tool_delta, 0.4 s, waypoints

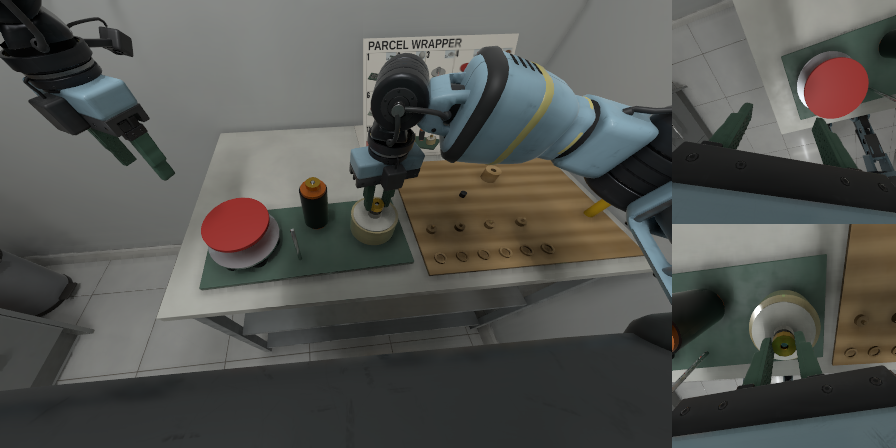R 83 344 302, 0 100 -1, 97 0 25, 27. L -303 232 284, 0 100 0, 92 0 -40, 76. Base. Head -5 54. Camera 455, 0 81 58, 100 0 0

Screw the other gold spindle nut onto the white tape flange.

R500499500500500522494 L500500500 B500500500
